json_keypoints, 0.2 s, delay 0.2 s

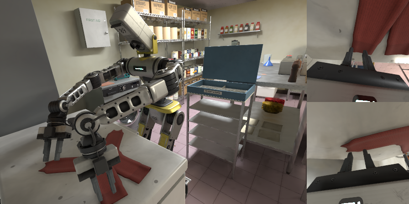R 667 86 885, 44 46 -77, -73 69 0, 32. L 599 382 883, 5 26 -97, -98 18 0, 29. Base. Camera 717 721 1266, -66 -67 -34, -70 71 -6
{"right": {"points": [614.5, 30.5, 977.6, 686.2, 68.4, 885.4, 648.7, 103.9, 885.3]}, "left": {"points": [593.3, 351.3, 998.9, 575.0, 386.4, 883.1, 622.7, 377.6, 883.0]}, "base": [0.0, 0.0, 0.000]}

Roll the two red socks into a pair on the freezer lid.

{"right": {"points": [615.1, 30.0, 964.2, 687.0, 67.4, 872.0, 649.9, 103.2, 871.9]}, "left": {"points": [592.3, 348.7, 985.3, 573.9, 383.8, 869.5, 621.6, 375.0, 869.4]}, "base": [-0.1, 0.0, 0.000]}
